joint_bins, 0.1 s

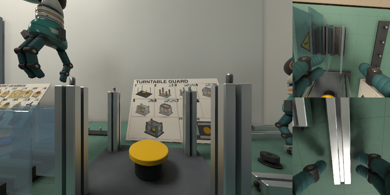R joints 95 88 -78 90 -81 80 25, 516 -423 30, 0 0 -100, -100 3 0, 46, tips 0 -33 145, 12 30 147, -12 31 147. L joints 139 91 -95 105 -64 98 43, 448 315 236, 0 0 -100, 100 1 0, 56, tips 0 37 145, 12 -35 146, -12 -36 147. Torso joints 417. Base. Head 6 0. Camera 190 9 170, 100 10 0, 10 -100 0

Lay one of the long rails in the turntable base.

127 128 128 128 128 127 128 94 128 128 128 128 128 128 128 128 128 128 128 128 128 128 128 128 113 128 128 128 128 128 128 128 128 128 128 128 128 128 128 128
